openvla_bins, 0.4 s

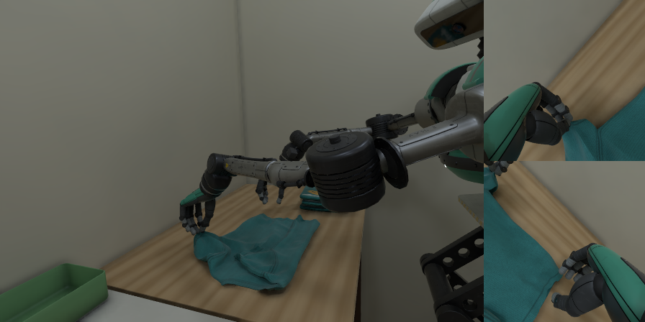R 101 132 1012, 7 99 14, -96 3 28, 31, tips 15 24 124, 21 70 125, 4 70 126, -13 71 122, -28 73 109. L -108 185 818, 1 98 19, 74 12 -66, 0, tips 14 -47 121, 21 -54 124, 4 -57 124, -12 -52 122, -28 -54 109. Base. Camera 1160, -6 -99 -15

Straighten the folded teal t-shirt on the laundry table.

106 134 135 129 141 126 84 128 128 128 128 128 128 128 128 128 128 128 128 128 128 128 125 131 131 127 131 127 0 128 128 128 128 128 128 128 128 128 128 128 128 128 128 128 128 128 128
